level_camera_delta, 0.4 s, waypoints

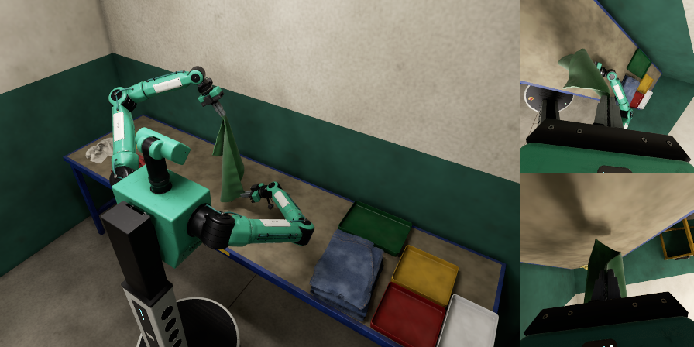R -92 1335 1466, -82 46 35, -40 0 -92, 3. L -181 854 1509, 50 86 -13, 83 -52 -22, 3. Base. Camera 1470, 0 63 78, 100 0 0

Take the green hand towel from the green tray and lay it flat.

R625424459487513457501 L465541585494504479499 B500500500
